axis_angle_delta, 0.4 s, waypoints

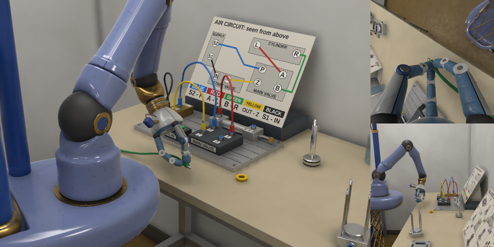R 357 114 66, 12 -68 -73, -13 72 -69, 5, tips 0 -7 144, 12 3 146, -11 3 145. Base. Camera -268 -1024 731, 44 80 -40, 87 -49 0

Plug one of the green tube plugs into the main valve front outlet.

position: 7.2 -10.6 3.8; rotation: 0.82 0.05 -0.56 27.4; gripper: 0.0; thumb: 0.0 0.4 -0.2; index: -1.6 -0.4 -0.9; middle: 1.6 -0.4 -0.9
base: 0.0 0.0 0.0
